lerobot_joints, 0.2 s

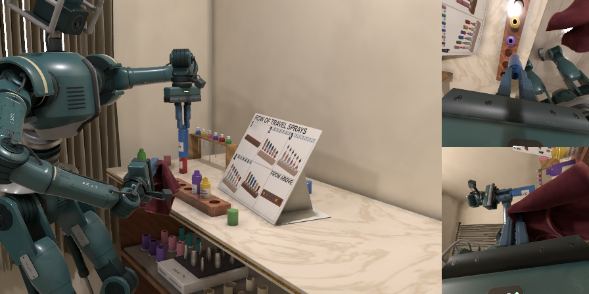R joints 51 54 -88 98 11 58 -46, 379 -73 173, -4 97 26, 1 26 -97, 5. L joints 94 44 -79 118 98 -98 -146, 385 143 253, 3 -3 -100, -65 -76 1, 15. Torso joints 409. Base. Camera 948 -1338 497, -28 94 -20, 96 28 0
{"right_j1.pos": 50.6, "right_j2.pos": 54.1, "right_j3.pos": -88.3, "right_j4.pos": 98.0, "right_j5.pos": 11.2, "right_j6.pos": 57.5, "right_j7.pos": -45.5, "right_grip.pos": 4, "left_j1.pos": 94.1, "left_j2.pos": 43.9, "left_j3.pos": -79.5, "left_j4.pos": 118.3, "left_j5.pos": 97.9, "left_j6.pos": -98.1, "left_j7.pos": -145.6, "left_grip.pos": 14, "t1.pos": 408.8, "forward.pos": 0.0, "left.pos": 0.0, "turn_left.pos": 0.0}

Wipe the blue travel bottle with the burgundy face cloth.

{"right_j1.pos": 51.3, "right_j2.pos": 54.4, "right_j3.pos": -89.4, "right_j4.pos": 97.4, "right_j5.pos": 11.9, "right_j6.pos": 58.8, "right_j7.pos": -46.1, "right_grip.pos": 0, "left_j1.pos": 88.2, "left_j2.pos": 49.2, "left_j3.pos": -84.2, "left_j4.pos": 121.6, "left_j5.pos": 89.2, "left_j6.pos": -91.5, "left_j7.pos": -135.0, "left_grip.pos": 0, "t1.pos": 409.1, "forward.pos": 0.0, "left.pos": -0.1, "turn_left.pos": 0.0}
